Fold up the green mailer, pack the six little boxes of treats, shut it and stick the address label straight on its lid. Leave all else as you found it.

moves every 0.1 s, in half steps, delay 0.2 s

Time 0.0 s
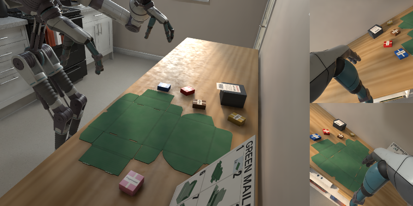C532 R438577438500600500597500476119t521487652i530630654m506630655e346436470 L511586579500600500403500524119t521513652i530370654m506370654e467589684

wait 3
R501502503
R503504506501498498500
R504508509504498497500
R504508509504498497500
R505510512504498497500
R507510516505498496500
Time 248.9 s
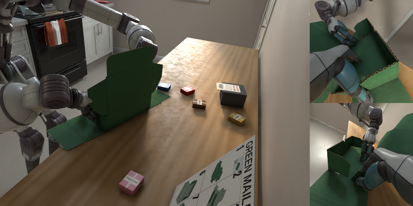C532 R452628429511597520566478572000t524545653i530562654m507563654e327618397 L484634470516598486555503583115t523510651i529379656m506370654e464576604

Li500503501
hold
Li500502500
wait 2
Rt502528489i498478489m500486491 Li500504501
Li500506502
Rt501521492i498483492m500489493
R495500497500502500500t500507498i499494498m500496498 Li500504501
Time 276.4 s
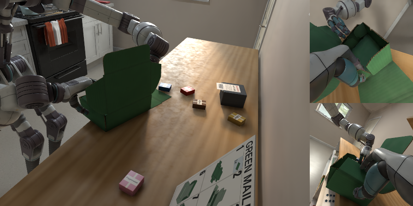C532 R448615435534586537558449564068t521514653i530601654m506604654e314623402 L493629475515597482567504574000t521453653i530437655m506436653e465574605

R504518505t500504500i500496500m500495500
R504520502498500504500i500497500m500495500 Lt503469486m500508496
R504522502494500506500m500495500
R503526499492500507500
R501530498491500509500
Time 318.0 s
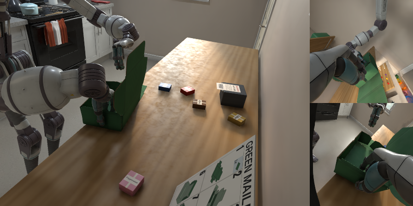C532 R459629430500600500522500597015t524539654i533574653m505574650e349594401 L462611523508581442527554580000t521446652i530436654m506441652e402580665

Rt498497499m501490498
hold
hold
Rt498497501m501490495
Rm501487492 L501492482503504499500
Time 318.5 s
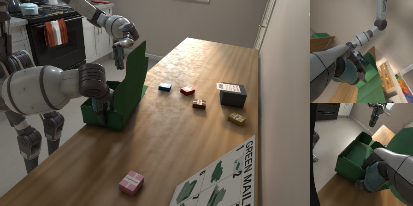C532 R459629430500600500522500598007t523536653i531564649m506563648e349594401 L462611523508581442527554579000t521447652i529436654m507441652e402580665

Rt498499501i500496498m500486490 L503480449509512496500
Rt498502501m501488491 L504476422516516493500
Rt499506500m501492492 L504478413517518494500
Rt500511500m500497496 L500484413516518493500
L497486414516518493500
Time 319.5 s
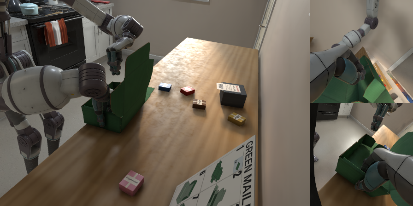C532 R459629430500600500522500598006t521531656i531560647m508556643e349594401 L460606488505590457545536582000t521447652i529436654m507441652e430586631

L476494411504492497500
L476498411504492497500
L476500411504492497500
L476502411504492497500
L474504410504494497500
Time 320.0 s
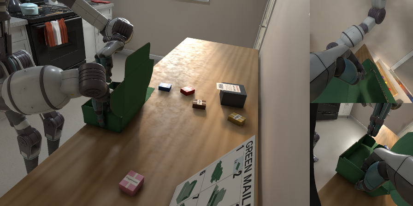C532 R459629430500600500522500598006t521531656i531560647m508556643e349594401 L452605462510592463540530587000t521447652i529436654m507441652e436591609

L477508410504494497500
L477512410504492497500
L478520412504492497500
L478526415502492496500
L485526437501494498500
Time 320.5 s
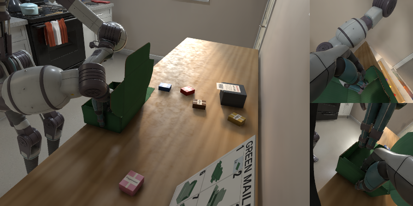C532 R459629430500600500522500598006t521531656i531560647m508556643e349594401 L447607440513594467535526590000t521447652i529436654m507441652e438595585

L493514471
L500504496
hold
hold
hold
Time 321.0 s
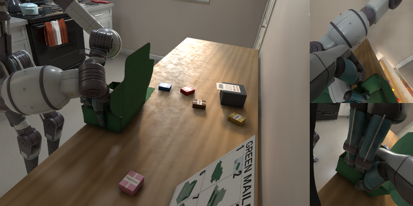C532 R459629430500600500522500598006t521531656i531560647m508556643e349594401 L444611430515594469533525591000t521447652i529436654m507441652e436596577

hold
L499502502
hold
hold
hold
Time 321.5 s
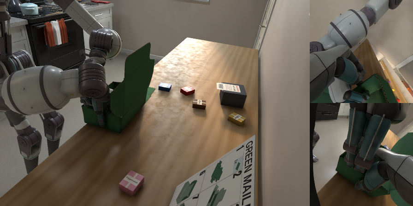C532 R459629430500600500522500598006t521531656i531560647m508556643e349594401 L444611430515594469533525591000t521447652i529436654m507441652e436597577

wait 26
R499502497t500515498i499517508m498518512
R498502492i499514508
R498504492t500512497i499508505
R498504492t500511497i500501500m499501501
Rt501515496i500492497m500497499
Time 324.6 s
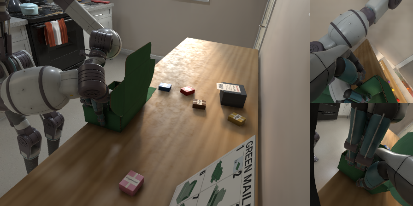C532 R458629429500600500522500597011t521542655i530575655m506573655e348594400 L444611430515594469533525591000t521447652i529436654m507441652e436597577

Rt502520493i500486494m500494497
Rt502520493i499484494m500494497
hold
hold
hold
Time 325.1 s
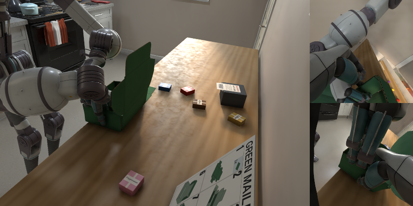C532 R458630428500600500522500597004t521548653i529573654m506571654e348594400 L444611430515594469533525591000t521447652i529436654m507441652e436597577

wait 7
Rt502518494i500484494
hold
hold
hold
hold
hold
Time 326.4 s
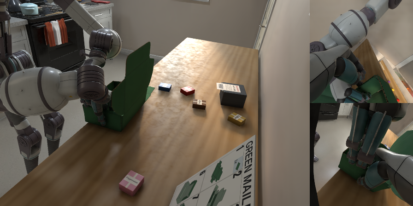C532 R458630428500600500522500597004t521548653i529573654m506571653e348594400 L444611430515594469533525591000t521447652i529436654m507441652e436597577

hold
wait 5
Rt503517494i500484493
hold
hold
hold
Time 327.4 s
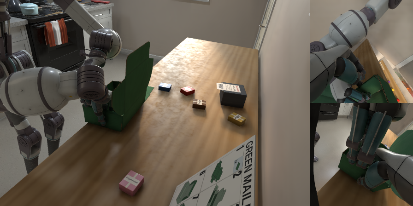C532 R458630428500600500522500597004t521547653i529572653m506571653e348594400 L444611430515594469533525591000t521447652i529436654m507441652e436597577

hold
hold
hold
hold
hold
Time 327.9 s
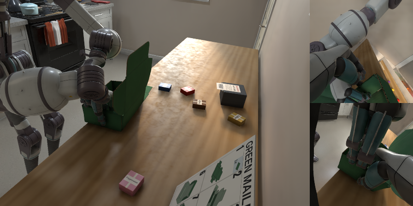C532 R458630428500600500522500597004t521547653i529572653m506571653e348594400 L444611430515594469533525591000t521447652i529436654m507441652e436597577

hold
L506502510
L512504520
L513506526
L512506525
L507508516
L502510505
R498502499 L500510500
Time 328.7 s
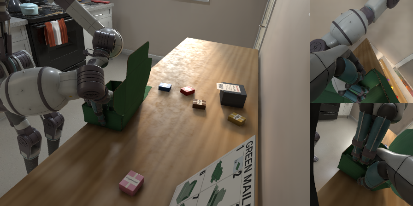C532 R458630428500600500522500597004t521547653i529572653m506571653e348594400 L447612435516594469533525591000t521447652i529436654m507441652e436597583

L500510500t504475488i499521491m500506497
R500502500 L500512500t504479491i499518493m500504498
R500504500 L500516500t503484493i499515494m500503499
R500504500 L500518500t502488495i500512495m500501499
L502520501t502492497i501509496m500500501
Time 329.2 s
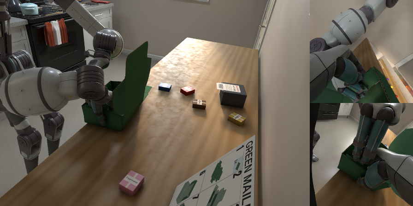C532 R458630428500600500522500597004t520547653i529572653m506571653e348594400 L447614435515594468533526591000t520447652i528436655m506441653e436597583

Lt501497499i500506498m500498501
Lt501498500
Lt501497499i500506498
hold
hold
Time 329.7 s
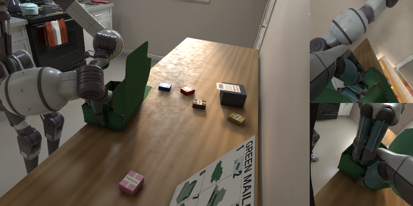C532 R458630428500600500523500597003t520547653i529571653m506571653e348594400 L447614435515593467533527591000t521449652i529435655m506439653e435597584

Li500506498
L499508502
L502484501
L489470508
L468472521504500497500i500505498m500498500
R500504500 L449494534t501495499m500499500
L445506538503502499500t501494498i499505497
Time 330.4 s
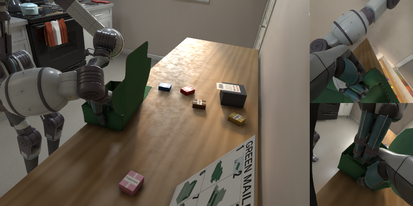C532 R458630428500600500522500597003t521547653i529572653m506571653e348594400 L445610437515594469533525591000t521449652i530436655m506439653e436596585

L448518537504502500500t501493498i499506498
L455530532t502492498i499507498m500501500
L466544525503500499500t502492497i500508497
Rm500496499 L481558514503500499500t502491497i500509497
L494550506m500501499
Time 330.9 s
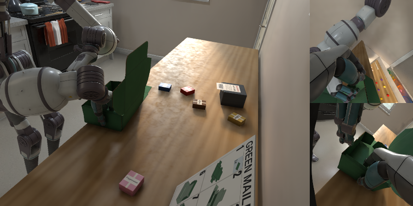C532 R458630428500600500522500597003t521547653i529572653m506571653e348594400 L432614446516594471533522592000t521448652i530435655m506438653e431601593

L504526500502502501500t502489496i499509496m500502499
L511506497t502488496i499510496
L512500495t502487496i499510496
L512500495t503486495i499511496m500502499
L512500495
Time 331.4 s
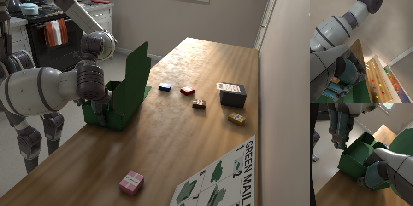C532 R458630428500600500522500597003t521547653i529572653m505571654e348594400 L432622447516595473534521592000t521448652i530436655m506439653e430602594

L511500497t502488496i499510496
L510502499t502487495i499511495
hold
Lt503485494i499512495m500502499
Lt503482493i499514494m501503498
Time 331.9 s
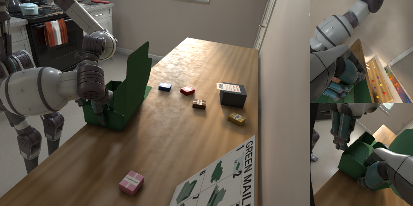C532 R459630428500600500523500597004t520547653i529571653m505571654e348594400 L433622447516595472535521591000t520447652i530436655m506439653e430601594

Lt504481492i499515493m501504498
L500494500t503488496i500509497m500497501
L484480505t501519504i501479504m499474506
L481468517499494506500t499548504i501452503m499442504
L495464534495486518500t500558501i501445500m500440500
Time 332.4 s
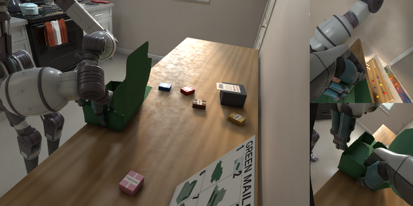C532 R459630428500600500523500597004t520547653i529571653m505571654e348594400 L432620447516595472534521592000t521448653i530432656m506431655e430601594

L512468545490480526500t501548496i499460496
L519472549489478528500i499479495m500484496
L520474550491478529500
L523478549491478529500
L525480550489478528500t500501500m500499500
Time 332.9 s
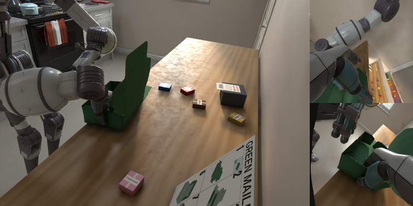C532 R458630428500600500523500597004t520547653i529571653m505571654e348594400 L433611458501594467513533594119t522513652i530373655m506371654e426602607

L527484554489478528500
L530488553490478531500
L531490551490478531500
L531492551489478528500
L532494550489478528500
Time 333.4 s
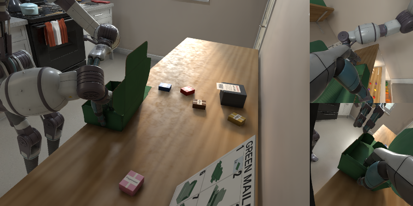C532 R458630428500600500522500597004t521547653i529571653m505571654e348594400 L440607472484588456483541590119t522514652i530373654m506370654e418602623

L535498549491478529500
L535500549491478529500
L536500547490478526500
L538502546490478526500
L539506545489478528500
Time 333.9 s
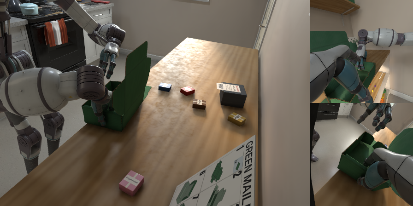C532 R458630428500600500522500597004t521547653i529571653m505571654e348594400 L448605484472578444455541579119t522514652i530373654m506370654e409601637

L540510543489478528500
L543512542491478529500
L542514539491478529500
L544520536489478528500
L544524531489478528500
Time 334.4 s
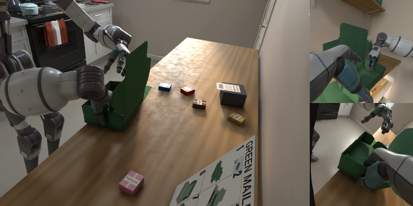C532 R458630428500600500522500597004t521547653i529571653m505571654e348594400 L459606495466563430430532564119t522514652i530373654m506370654e400601645

L546526528490478526500
L545530522492478527500
L546534516491478529500
L543538510489478528500
L541540504490478526500
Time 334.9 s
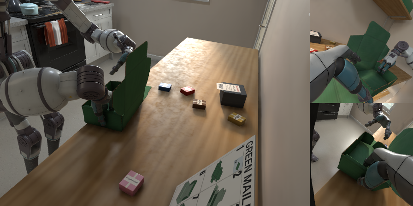C532 R458630428500600500522500597004t521547653i529571653m505571654e348594400 L472613502466547418412516546119t522514652i530373654m506370654e394604645

L539544496492478527500
L529536493493482521500
L512520495496490511500
hold
hold
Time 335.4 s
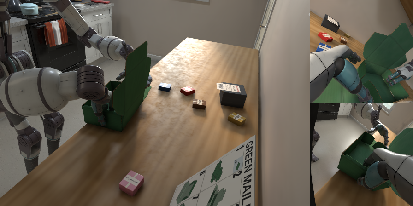C532 R458630428500600500522500597004t521547653i529571653m505571654e348594400 L480621501472533410405500530119t522514652i530372654m506370654e390610640

hold
Lt500501500i500496499
Lt500509496i500487494m500494497
Lt498518490i500479488m500484490
Lt500524484i500477483m500481486
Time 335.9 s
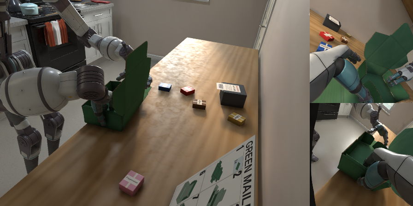C532 R458630428500600500522500597004t521547653i529571653m505571654e348594400 L480621501472534410405500530119t521517651i530367652m506368654e390610640

Lt501521484i500481484m500482485
Lt501513488i500489488
Lt497505494i500494493m500490491
Lt498502497i500498497
Lt500501499
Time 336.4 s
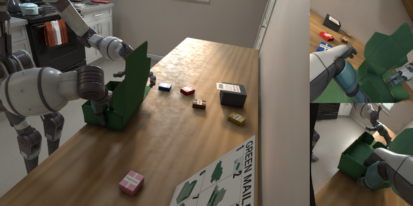C532 R458630428500600500522500597004t521547653i529571653m505571654e348594400 L480621501472534410405500530119t521544631i530341631m505344635e390610640

Lt502500500i500501501
Lt502494507i500507509m500504505
Lt503485514i500516517m500508510
Lt501477517i500524518m500518516
Lt502477514i500522513m500520516
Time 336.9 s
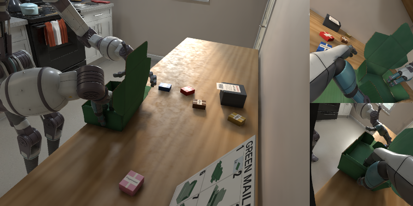C532 R458630428500600500522500597004t521547653i529571653m505571654e348594400 L480621501472534410405500530119t522538638i530347640m505344637e390610640

Lt502485508i500515507
Lt499492503m500513506
Lm500508503
hold
hold
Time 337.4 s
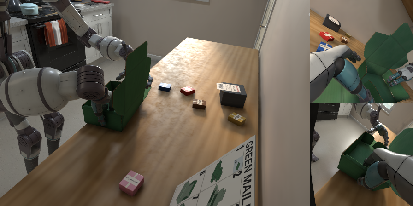C532 R458630428500600500522500597004t521547653i529571653m505571654e348594400 L480621501472534410405500530119t522514652i530371653m505369654e390610640

hold
hold
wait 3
Rt503512497i500489496m500497499 L499488502496500498500t499492502i500506501m500503500
Rt501504499i500497499m500499500 L497478505491500495500t499488502i500509501m500506500
Rt500499500i500501500m500501500 L495474504489500494500t500487501i500511500m500509500
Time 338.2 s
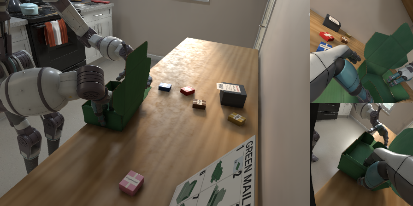C532 R458630428500600500522500597004t521547653i529571653m505571654e348594400 L480620502472533410405501530119t522512652i530373654m506370654e390610640

L495474502489500494500t500488500i500510500m500510500
R500500500i500501500m500501500 L494474499489500494500t500490500i500510500m500510500
R500498500t500500499i500501500m500501500 L494476494491502495500t500490500i500510500m500510500
Rt500497500i500503500m500504500 L493480487491502495500t500490500i500510500m500511500
R500498500t500496500i500504500m500505500 L493486480489500496500t500489500i500510500m500511500
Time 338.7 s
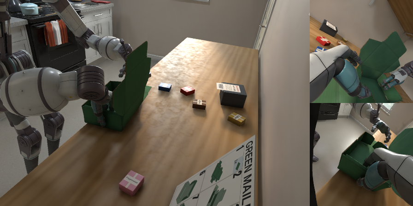C532 R458630428500600500522500597009t520544654i529574653m505573654e348594400 L478613502473526407405509530084t521493653i530391654m506386654e386612639

Rt500497499 L490496476489500496500t500490500i500510500m500511500
L494502474489500494500t500498500i500505500m500510500
Ri500500499m500500499 L495506472489500494500t500499500i500504500m500505500
Rm500499500 L495510472489500496500t500498500m500505500
Rt501503500i500502501m501500500 L495510472489500494500i500502500
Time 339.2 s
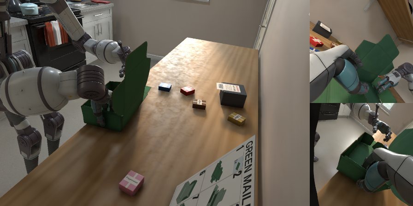C532 R458630428500600500522500597018t520539653i529579653m505578654e348594400 L477612495474519405406516529060t522482653i530403654m506402654e382618630

Rt502510498i500497501m501497500 L495512477491500495500t500497500i500503500m500501500
Rt502517495i500492498m501495498 L497508485t500489498i500509499m500504499
Rt502518494i500489497m500493497 L500504496498500499500t500498500i500501500m500501500
Rt501508497i500494498m500496498 Lt500502500i500497500
Rt501502500i500496499
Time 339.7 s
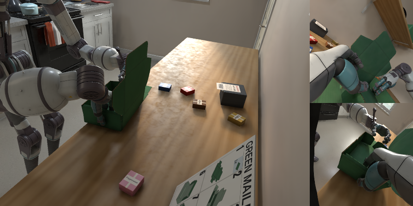C532 R458630428500600500522500597005t521550650i530575653m506574653e348594400 L476613490474513404406521528048t522475653i530408654m506406654e377624620

Rt501500501i500499500m500498500
Rt500499501m500499500 Lm500499500
Ri500499500
Rt500502499i500499500m500500499
Rt500501499i500500499
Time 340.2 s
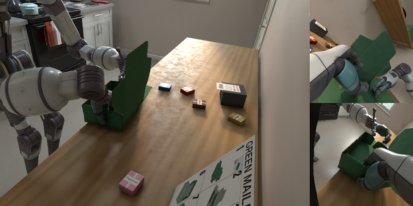C532 R458630428500600500522500597008t521546652i530576653m506574653e348594400 L476613490474513404406521528053t521479653i530405654m506405654e377624620

Ri500501500m500501500
Rt500500499i500501500m500501500
Rt500500499i500501500m500502500
Rt500499500i500502500m500502500
Rt500499500m500502500
